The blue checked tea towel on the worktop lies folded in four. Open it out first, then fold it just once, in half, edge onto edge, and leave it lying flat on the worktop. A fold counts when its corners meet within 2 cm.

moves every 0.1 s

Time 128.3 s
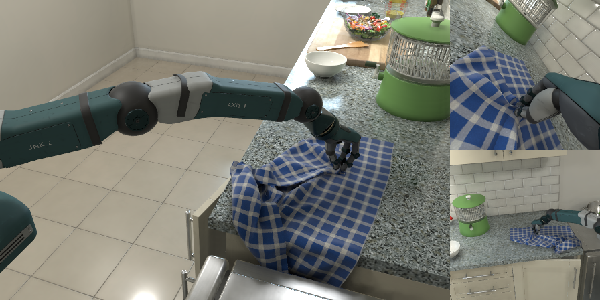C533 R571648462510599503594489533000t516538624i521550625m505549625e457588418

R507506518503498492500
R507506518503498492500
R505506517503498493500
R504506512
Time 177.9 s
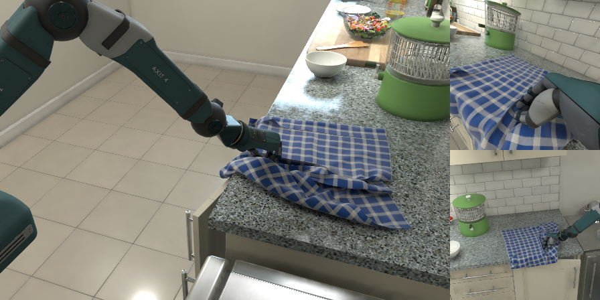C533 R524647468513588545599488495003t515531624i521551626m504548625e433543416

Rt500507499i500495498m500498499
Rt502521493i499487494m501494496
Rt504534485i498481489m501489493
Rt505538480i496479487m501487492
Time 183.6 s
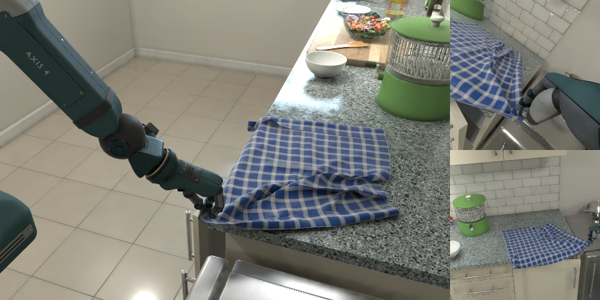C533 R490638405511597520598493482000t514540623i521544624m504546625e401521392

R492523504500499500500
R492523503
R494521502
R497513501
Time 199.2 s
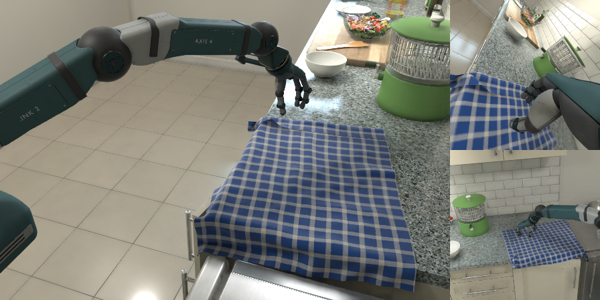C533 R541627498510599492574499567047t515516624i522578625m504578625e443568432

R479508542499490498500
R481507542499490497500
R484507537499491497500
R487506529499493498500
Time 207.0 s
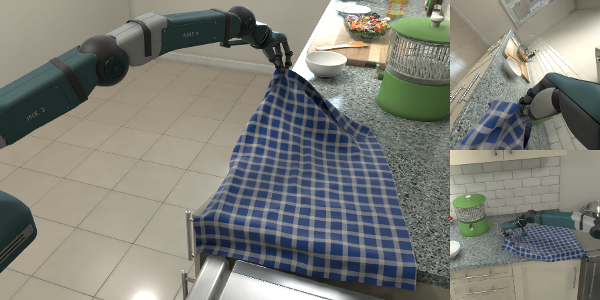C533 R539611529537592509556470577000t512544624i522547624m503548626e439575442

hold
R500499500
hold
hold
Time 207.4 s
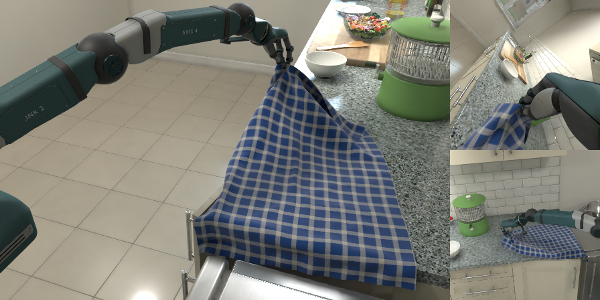C533 R539609530538592511556468576000t512544624i522547624m503548626e439574442

hold
hold
hold
hold
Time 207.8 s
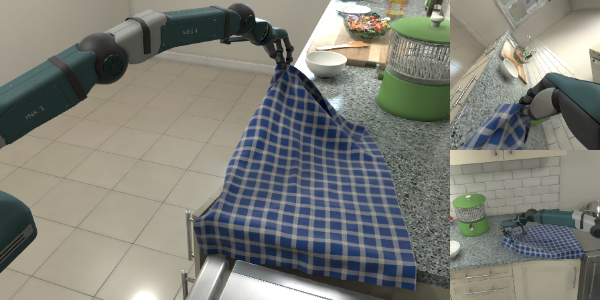C533 R539609530538592511556468576000t512544624i522547624m503548626e439574442

hold
hold
hold
hold
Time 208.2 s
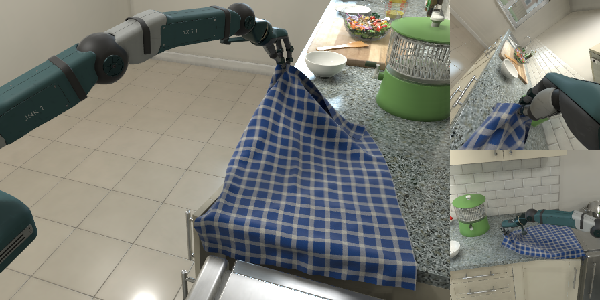C533 R539610530538592511556468576000t512544624i522547624m503548626e439574442

hold
hold
hold
hold
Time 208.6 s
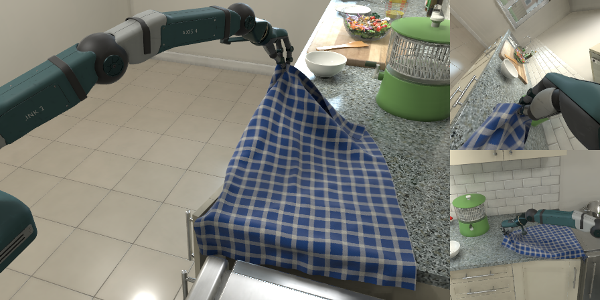C533 R539609530538592511556468576000t512544624i522547624m503548626e439574442

hold
hold
hold
hold
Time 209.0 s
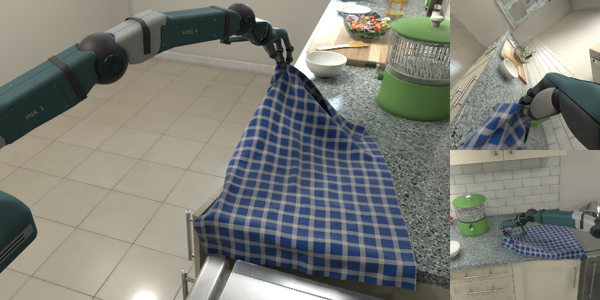C533 R539609530538592511556468576000t512544624i522547624m503548626e439574442

hold
hold
hold
hold
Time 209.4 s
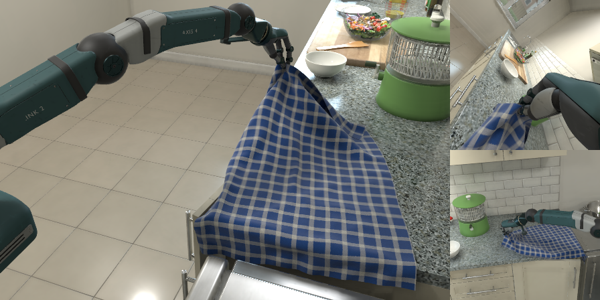C533 R539609530538592511556468576000t512544624i522547624m503548626e439574442

hold
hold
hold
hold
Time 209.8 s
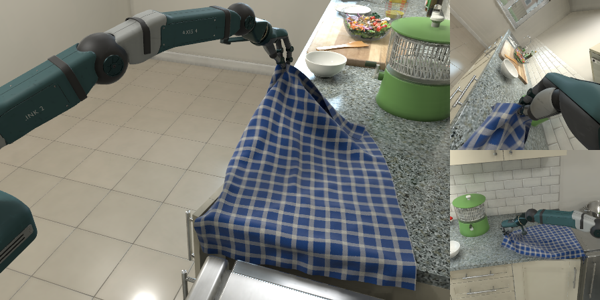C533 R539609530538592511556468576000t512544624i522547624m503548626e439574442

hold
hold
hold
hold
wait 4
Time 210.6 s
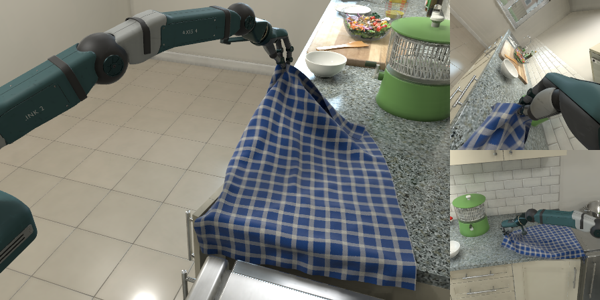C533 R539609530538592511556468576000t512544624i522547624m503548626e439574442

hold
hold
R500511505500499498500
R499522511500497496500
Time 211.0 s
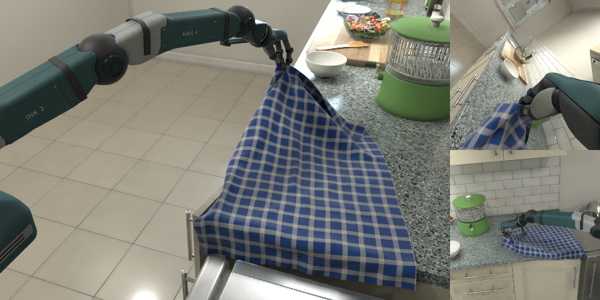C533 R539612531539591511555467577000t512544624i522547624m503548626e439574442

R499531515499496494500
R499530515499495493500
R499531515499495493500
R498531515500496493500
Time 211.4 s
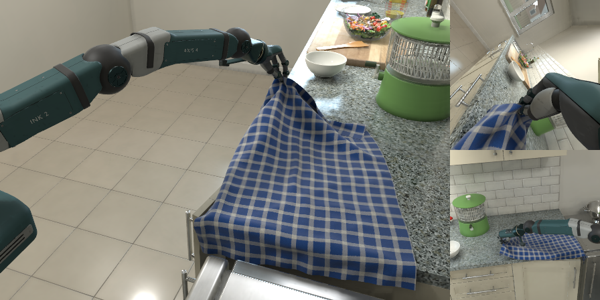C533 R539625537547588513547464581000t512544624i522547624m503548626e439581445

R498533513500496493500
R499533510499496494500
R499532508499497494500
R499532507499497494500
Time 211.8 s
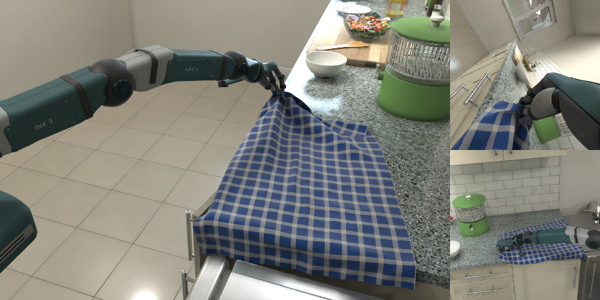C533 R539638541553583514539461583000t512544624i522547624m503548626e439589448

R498530505499497495500
R498527504498498496500
R499516502499498497500
hold
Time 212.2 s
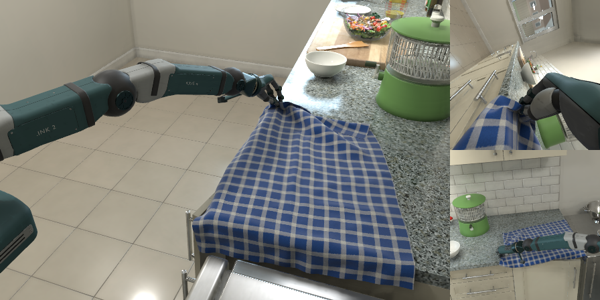C533 R538647542557581515535460585000t512544623i522547624m503548626e439595449

hold
R500500500
hold
hold
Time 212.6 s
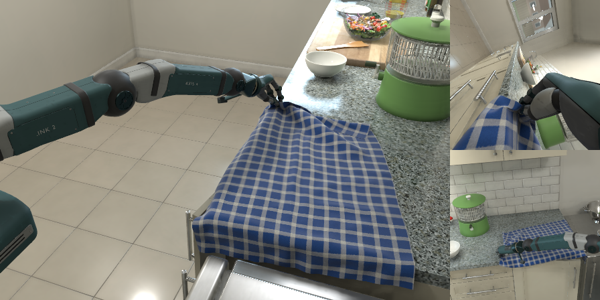C533 R538647542557581515535460585000t512544623i522547624m503548626e439595449

R500499500500500500500
hold
R500500500
hold
Rt508534481i496479488m502488492
Rt505514493i499495496m501500497
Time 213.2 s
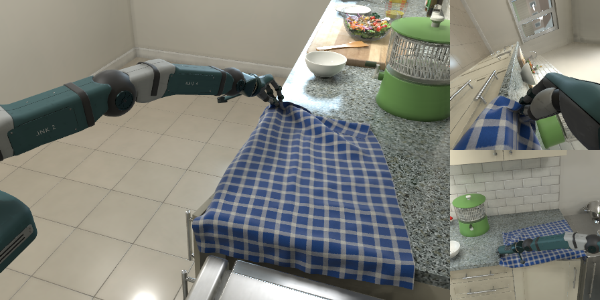C533 R538647542557581515535460585000t512544623i522547624m503549626e439595449

Rt503489500i500514501m500516501
Rt503479502i500520501m500517500
Rt504477502i499522500m501517499
Rt502486501i499513500m501509499
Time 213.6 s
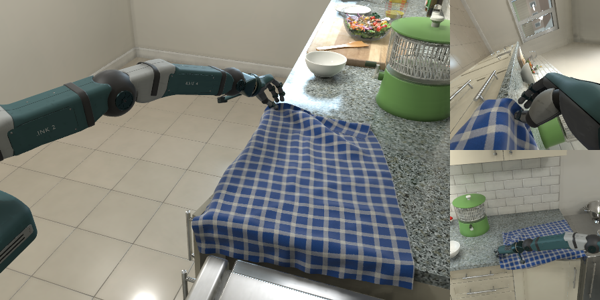C533 R538647542557581515535460585022t515528625i522565625m504566625e439595449

Rt501496500i499504500m501503500
Rt500501500i500499501
Rm500499500
Ri500499500
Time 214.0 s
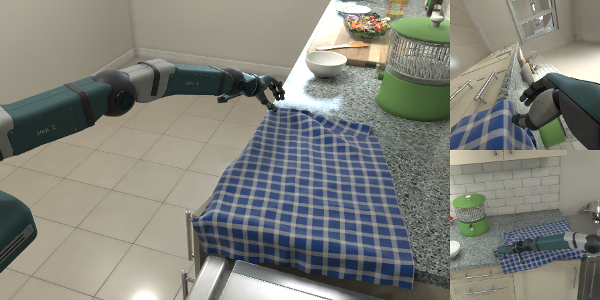C533 R538647542557581515535460585030t515525624i521569626m504569625e439595449

hold
hold
hold
R500490500
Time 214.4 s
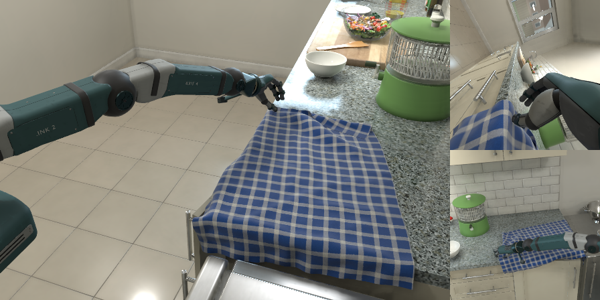C533 R538647542557581515535460585029t515525624i521569625m504569625e439595449

R500480500500500501500
R498473493500502504500
R497473484500504507500
R495478474500506511500
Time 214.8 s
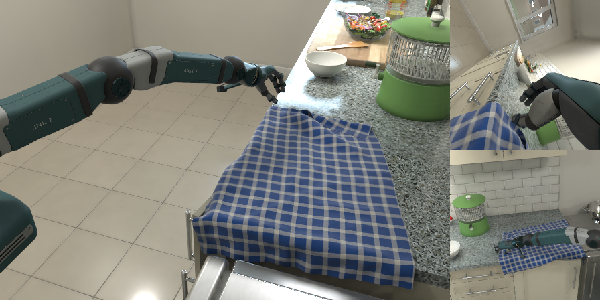C533 R537638540553584513539462584029t515525624i521569625m504569625e438585447

R493485467499508514500
R492490463499509516500
R493491461499510516500
R492491463499510515500
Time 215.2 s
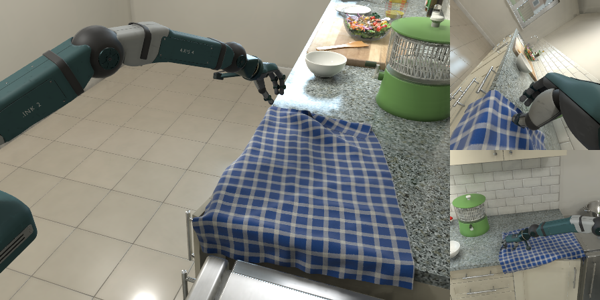C533 R534633525537593507555472578029t515525624i521569625m504569625e437569441

R491491464499510515500
R491493466499510515500
R491494465499511515500
R492494465499511514500
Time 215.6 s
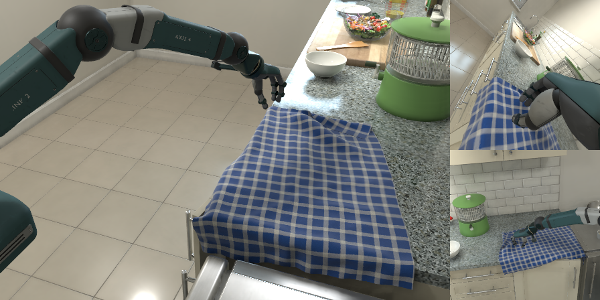C533 R529630511518598503571485569029t515525624i521569625m504569625e435558435

R492493466499511513500
R495494470499510512500
R497495476499508510500
R500497486499505506500
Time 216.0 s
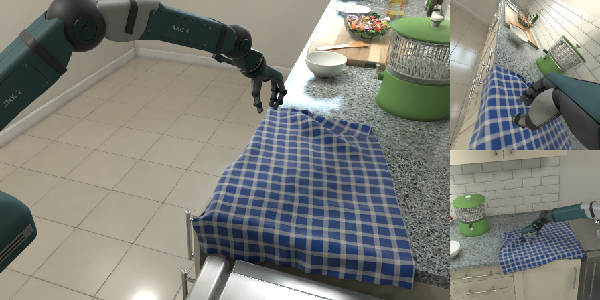C533 R526628499503600500581498559029t515525624i521569625m504569625e434553430

R500499494
hold
hold
R504501487500502500500t500505500i500495500m500495500
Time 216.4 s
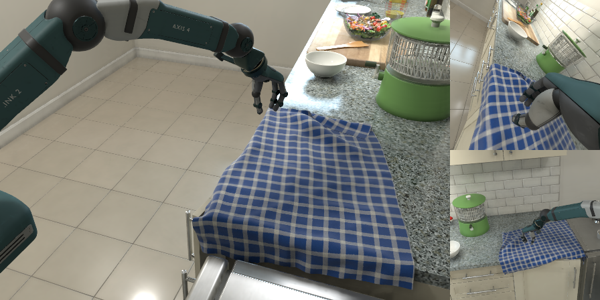C533 R526627497500600500582500557028t515525624i521569625m504569625e434552429

R508502472500504500500
R510503458500506500500t500505500i500495500m500495500
R511504451500508500500t500504500i500495500m500495500
R512507447500508500500t500504500i500495500m500495500
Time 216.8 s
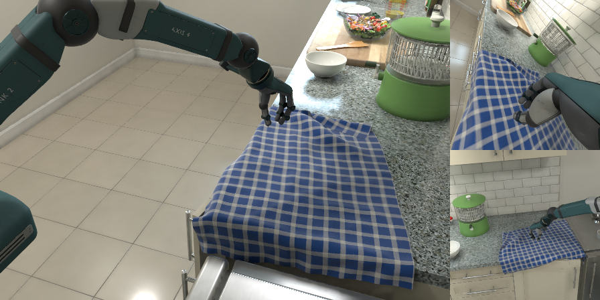C533 R530629480500600500587500549016t515531625i521562626m504562625e434548423

R512508446500508500500t500504500i500495500m500495500
R513507446500509500500t500505500i500495500m500495500
R514506445500509500500t500505500i500496500
R513505444499509500500t500508498i500494498m500498499
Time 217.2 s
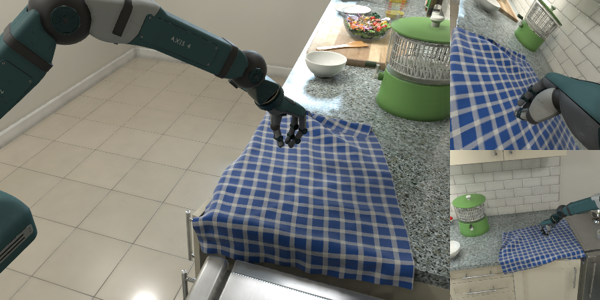C533 R535632459501600500593499538004t516537625i521556626m504556625e435544415

R512505444499509500500t500501500i500499500m499500500
R512505446500509500500t499500500m500499500
R513505448500509500500
R513506449500509500500
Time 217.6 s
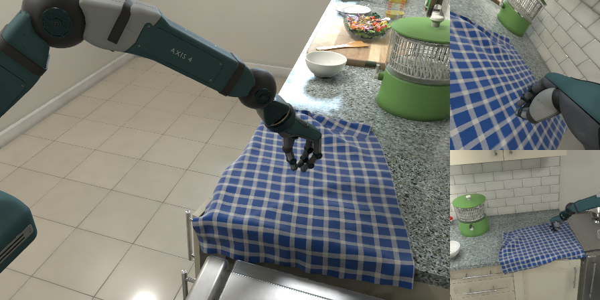C533 R540634438501600500597499526002t515538624i521556626m504556625e436543407

R512507448500509500500
R512506447500509500500
R514506448499508500500
R513513455499507500500
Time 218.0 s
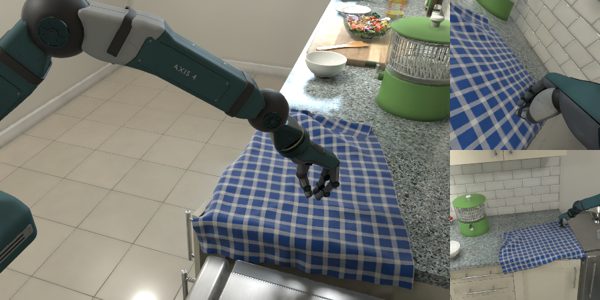C533 R545637417500600500599500514002t515538624i521556626m504555625e439544399

R509522466500506500500
R505526480
R503524491
R502515497
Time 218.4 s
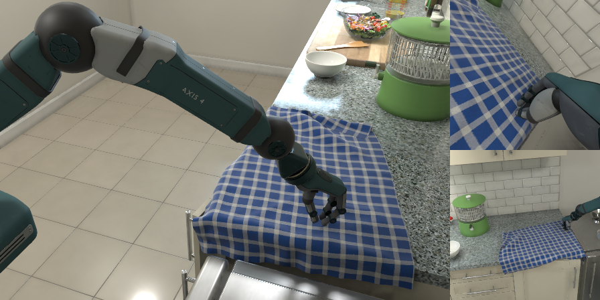C533 R547647410500600500600500509002t515538624i521556626m504555625e443549396

R500506499
hold
hold
R500502500
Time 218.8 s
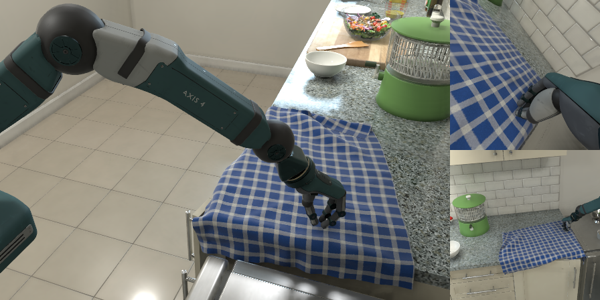C533 R547647410500600500600500510002t515538624i521556626m504555625e444549396

R500505500
R500506500
R500506500
hold
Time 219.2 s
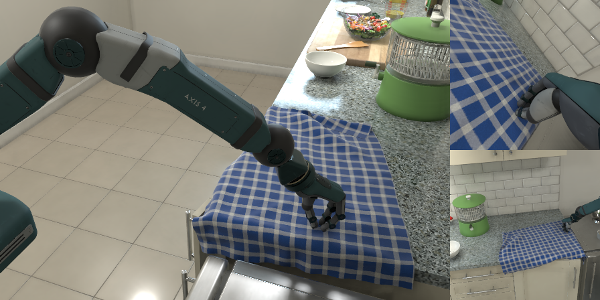C533 R547649410501600500600500510002t515538624i521556626m504555625e444550396

hold
hold
R500501500
R500502500
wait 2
Rt500499500
hold
Ri500500499
hold
R501501500t501500501
R509501502i500500501
R519501504t501502499i500500501
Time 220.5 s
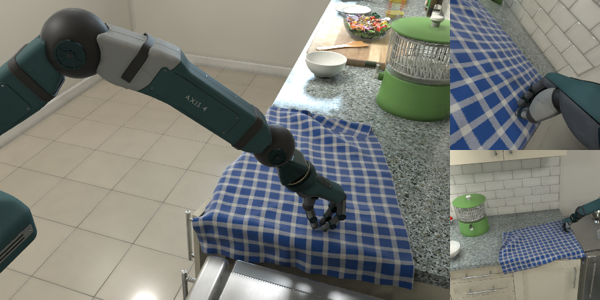C533 R549649410500600500600500510003t515537625i521556625m504555625e445551397

R525501505t500500499
R526501506500499500500
R526500506
R527500506
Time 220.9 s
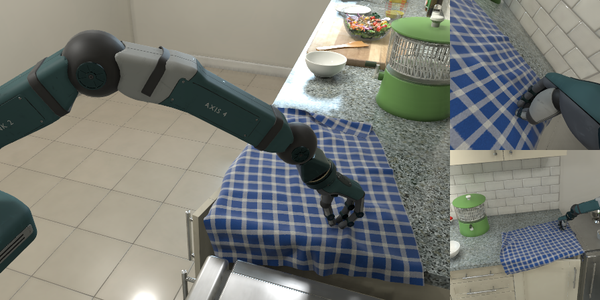C533 R559649413500600500599500510002t515538624i521555625m504555625e451560398

R527500507
R526501507i500501500
R524501506500499499500
R521501505
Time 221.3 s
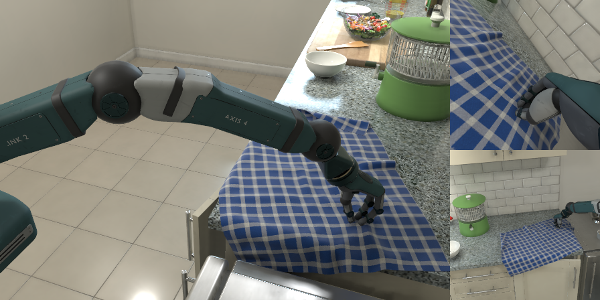C533 R569650415500600500599500511002t515537624i521555625m504555625e457572399

R513501503
Rt500501501i500502501
hold
hold
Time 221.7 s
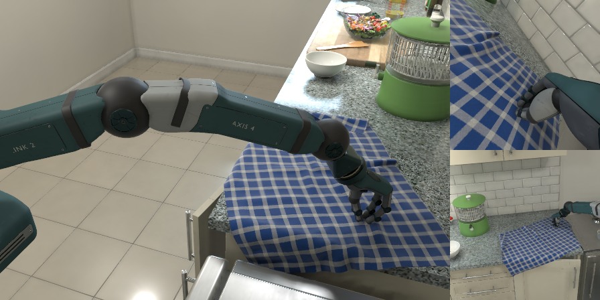C533 R573650416500600500599500511002t515538625i521555625m504555625e459578399

hold
hold
Ri501502500
Rt500499500
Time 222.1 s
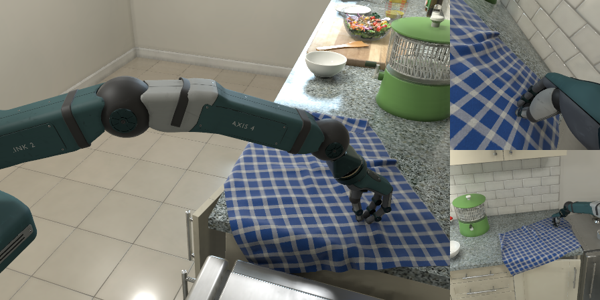C533 R573649416500600500599500511002t515539625i521555626m504555625e459578399

hold
hold
Ri499500500
Ri499499500
R504501499
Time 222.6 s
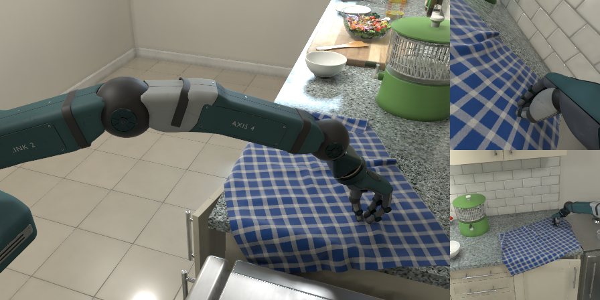C533 R573649416500600500599500511002t515538625i521556626m504555625e459578399

R512502496500501499500i500499500
R517502493500501497500
R518502492501501495500
R517502493501501493500t500500499
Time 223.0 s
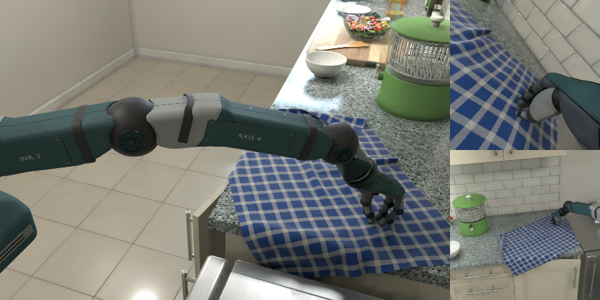C533 R579649414505600500599495510003t515538625i521556625m504555625e461586398

R516502494501501492500
R515501494501501492500
R515501494501501491500
R514501494501501491500
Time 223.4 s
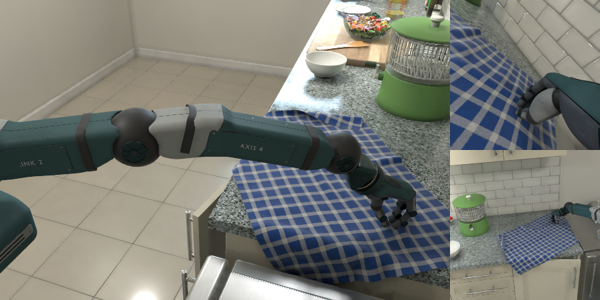C533 R586649412516599501598484508002t515538624i521556625m504555625e462591397

R513502494501501491500
R513502494500501492500t500499501
R512502494500501492500
R509502496500501494500
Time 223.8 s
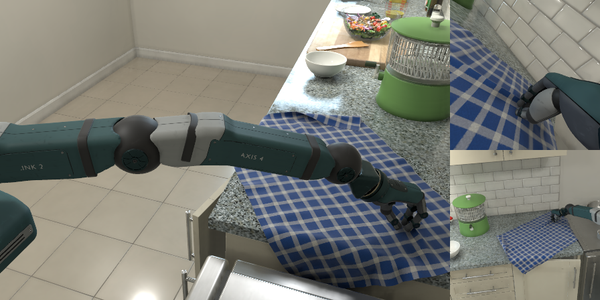C533 R591649409527596502596473507002t516539624i521556625m504555625e462594396

hold
R502502499500500499500
hold
hold
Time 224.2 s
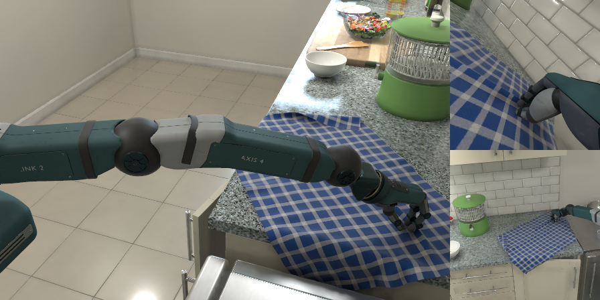C533 R592649409528596502596472507002t516539624i521556625m504555625e462595396

Rt499498501
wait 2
R500503500
hold
R500503501
R502503508500499498500t498497500
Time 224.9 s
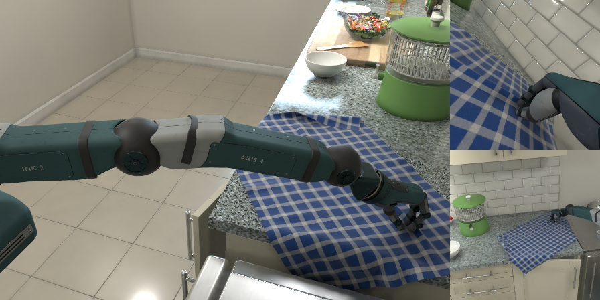C533 R592649409529596502596471507002t515539625i521556625m504555625e462595396

R503503517500498495500
R504503523500497494500
R504503525501497493500t501497501
R505502525501497493500
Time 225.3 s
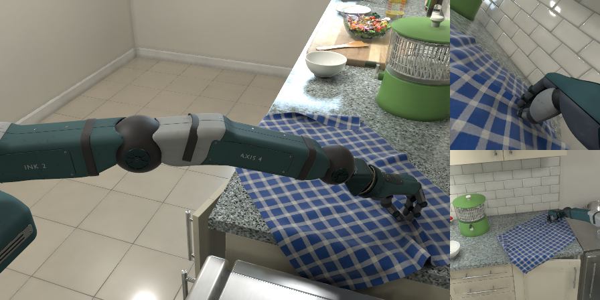C533 R594649418537593504592463510002t513539624i521556625m504555625e462595399

R505501524501497493500t502497501
R502493517501498495500t503497501
R497483510
R488474509500499500500t502499501
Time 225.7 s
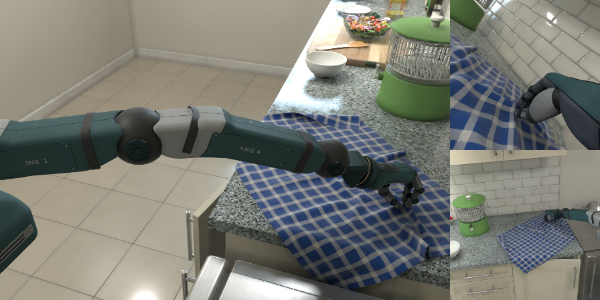C533 R594645424542591506590458512005t516536625i521556625m504555625e462593402

R479474513499498503500t500501500
R471479525499496506500t499502499
R465486535498495509500
R463489542498493510500
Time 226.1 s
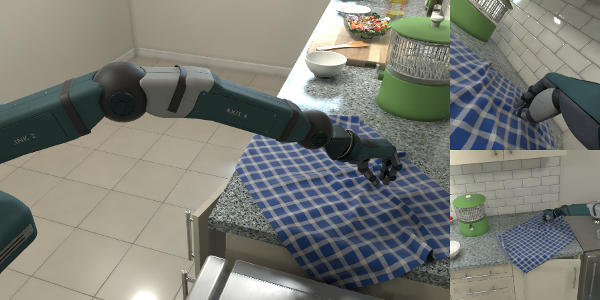C533 R581637435534594506592466519003t515538624i521556625m504555625e456574405

R464490543498493511500
R465490543498493511500
R465490543497493511500
R464489544497492511500
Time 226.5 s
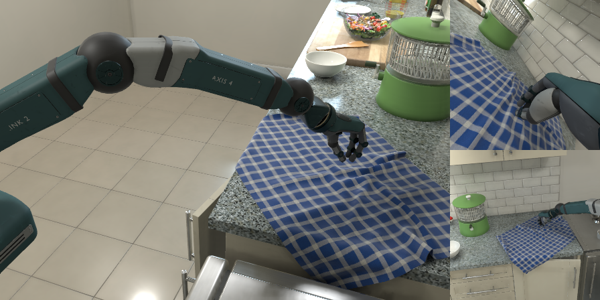C533 R567633452519598505594480529003t515538624i521556625m504555625e450564411

R464489545497492510500
R465488546497492510500
R465488544496492510500
R470489539497493509500
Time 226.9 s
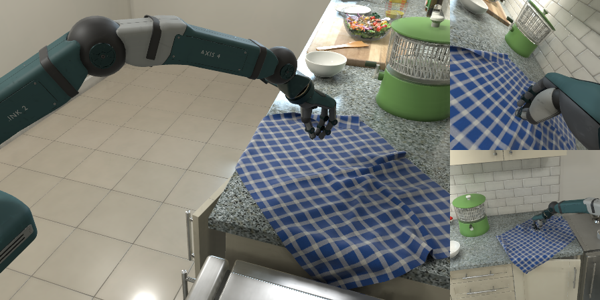C533 R552628469506600502592494540003t515538624i521556625m504555625e445559418

R476492531497495507500
R486496519498497504500
R494498508
R498500503500500501500
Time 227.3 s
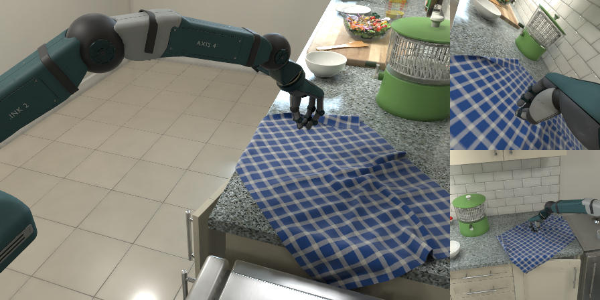C533 R547627475501600500590499543003t515538624i521556625m504555625e444559422

hold
R500500501
R500500501
R496503510500498500500
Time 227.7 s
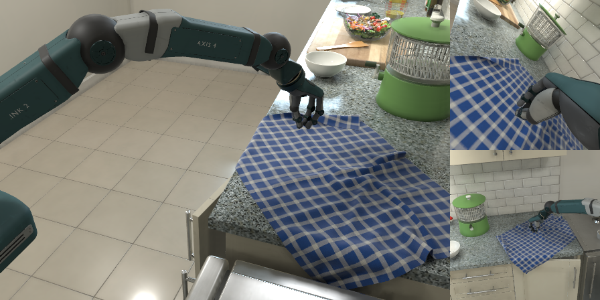C533 R547627476500600500590500543003t515538624i521556625m504555625e444560422

R490508522500496500500
R485513532500495499500
R482516536500494499500
R481518540500493500500
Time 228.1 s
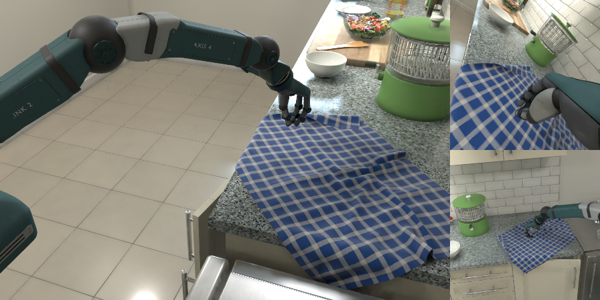C533 R541632489501600500586499550003t515538624i521556625m504555625e443561427

R483520542500493500500
R487524533500495500500
R491527522500497500500
R495527511
